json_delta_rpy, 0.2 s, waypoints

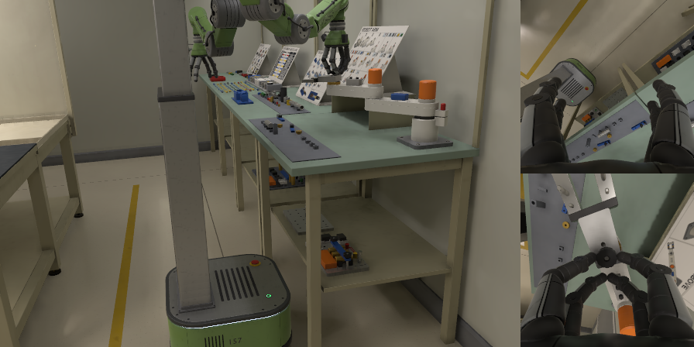R 508 149 1022, -1 0 -100, 94 34 -1, 28, tips 18 -22 147, 18 22 146, -18 7 147, -18 -8 147. L 22 539 992, 0 0 -100, 68 73 0, 126, tips 18 74 147, 18 -74 147, -18 -74 147, -18 74 147. Base. Camera -147 -1569 1196, 18 94 -30, 98 -20 -4

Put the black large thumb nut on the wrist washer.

{"right": {"position": {"x": 7.1, "y": 4.6, "z": 0.0}, "rotation": {"roll": 0.3, "pitch": -0.2, "yaw": 28.5}, "grip": 0.28, "thumb": {"thumb_x": 0.0, "thumb_y": -6.0, "thumb_z": 0.0}, "index": {"index_x": 0.0, "index_y": 6.0, "index_z": 0.0}, "middle": {"middle_x": 0.0, "middle_y": 7.0, "middle_z": 0.0}, "ring": {"ring_x": 0.0, "ring_y": -7.0, "ring_z": 0.0}}, "left": {"position": {"x": -0.7, "y": -0.1, "z": 0.1}, "rotation": {"roll": 0.4, "pitch": 0.1, "yaw": -0.7}}, "base": {"forward": 0.0, "left": 0.5, "turn_left": 0.0}}
